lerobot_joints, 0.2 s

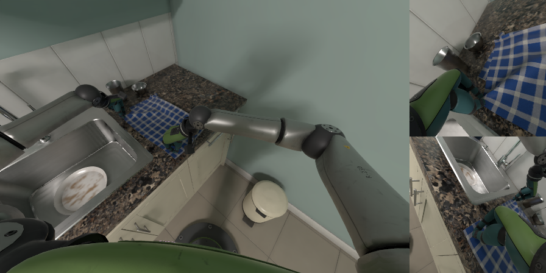R joints 72 8 -88 94 76 -53 -8, 409 177 22, 1 1 -100, -3 100 1, 0, tips 15 47 124, 16 56 126, 7 44 66, -10 41 58, -21 40 53. L joints 43 70 -49 91 52 -56 41, 577 496 21, 0 0 -100, -95 -30 0, 0, tips 16 -36 125, 18 -50 125, 6 -44 64, -9 -41 57, -21 -41 52. Camera 123 12 533, 59 9 -80, 15 -99 0
{"right_j1.pos": 71.7, "right_j2.pos": 8.5, "right_j3.pos": -88.5, "right_j4.pos": 94.3, "right_j5.pos": 76.3, "right_j6.pos": -52.7, "right_j7.pos": -7.9, "right_grip.pos": 0, "right_thumb_x.pos": 15.0, "right_thumb_y.pos": 46.9, "right_thumb_z.pos": 124.2, "right_index_x.pos": 15.9, "right_index_y.pos": 55.9, "right_index_z.pos": 125.8, "right_middle_x.pos": 6.6, "right_middle_y.pos": 44.1, "right_middle_z.pos": 65.7, "right_ring_x.pos": -9.9, "right_ring_y.pos": 40.7, "right_ring_z.pos": 58.3, "right_little_x.pos": -21.4, "right_little_y.pos": 39.8, "right_little_z.pos": 52.8, "left_j1.pos": 42.8, "left_j2.pos": 70.1, "left_j3.pos": -48.6, "left_j4.pos": 91.1, "left_j5.pos": 51.7, "left_j6.pos": -56.3, "left_j7.pos": 41.2, "left_grip.pos": 0, "left_thumb_x.pos": 15.9, "left_thumb_y.pos": -35.8, "left_thumb_z.pos": 125.2, "left_index_x.pos": 17.5, "left_index_y.pos": -49.9, "left_index_z.pos": 125.3, "left_middle_x.pos": 6.3, "left_middle_y.pos": -44.1, "left_middle_z.pos": 64.2, "left_ring_x.pos": -9.5, "left_ring_y.pos": -41.1, "left_ring_z.pos": 57.2, "left_little_x.pos": -21.4, "left_little_y.pos": -40.7, "left_little_z.pos": 52.1}

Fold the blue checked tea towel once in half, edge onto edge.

{"right_j1.pos": 73.7, "right_j2.pos": 9.1, "right_j3.pos": -87.3, "right_j4.pos": 94.1, "right_j5.pos": 79.2, "right_j6.pos": -53.9, "right_j7.pos": -9.3, "right_grip.pos": 0, "right_thumb_x.pos": 17.1, "right_thumb_y.pos": 64.3, "right_thumb_z.pos": 117.1, "right_index_x.pos": 20.2, "right_index_y.pos": 36.2, "right_index_z.pos": 117.3, "right_middle_x.pos": 6.6, "right_middle_y.pos": 44.1, "right_middle_z.pos": 63.5, "right_ring_x.pos": -9.9, "right_ring_y.pos": 41.0, "right_ring_z.pos": 56.7, "right_little_x.pos": -21.1, "right_little_y.pos": 40.4, "right_little_z.pos": 52.1, "left_j1.pos": 45.4, "left_j2.pos": 68.9, "left_j3.pos": -48.0, "left_j4.pos": 90.6, "left_j5.pos": 52.2, "left_j6.pos": -59.3, "left_j7.pos": 40.1, "left_grip.pos": 0, "left_thumb_x.pos": 17.7, "left_thumb_y.pos": -58.7, "left_thumb_z.pos": 117.2, "left_index_x.pos": 20.9, "left_index_y.pos": -29.9, "left_index_z.pos": 116.2, "left_middle_x.pos": 6.3, "left_middle_y.pos": -45.1, "left_middle_z.pos": 63.0, "left_ring_x.pos": -10.5, "left_ring_y.pos": -42.0, "left_ring_z.pos": 56.6, "left_little_x.pos": -21.4, "left_little_y.pos": -41.7, "left_little_z.pos": 51.1}
